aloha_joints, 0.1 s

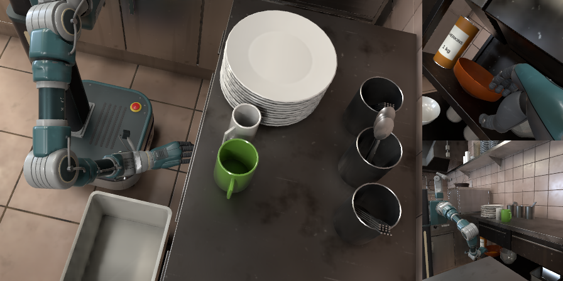R joints 27 65 -95 97 82 45 -26, 403 -200 114, 54 31 -78, 68 39 62, 49, tips 15 15 125, 21 79 125, 4 79 125, -12 79 122, -28 82 109. Torso joints 555. Camera 505 -822 1485, -2 45 -89, 98 20 8
[0.474, 1.137, -1.661, 1.699, 1.438, 0.778, -0.451, 0.51, 0.015, 0.015, 0.125, 0.021, 0.079, 0.125, 0.004, 0.079, 0.125, -0.012, 0.079, 0.122, -0.028, 0.082, 0.109, 0.555]

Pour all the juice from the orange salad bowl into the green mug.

[0.472, 1.128, -1.654, 1.693, 1.428, 0.798, -0.461, 0.51, 0.014, 0.015, 0.124, 0.021, 0.079, 0.125, 0.004, 0.080, 0.125, -0.012, 0.080, 0.122, -0.028, 0.082, 0.109, 0.555]
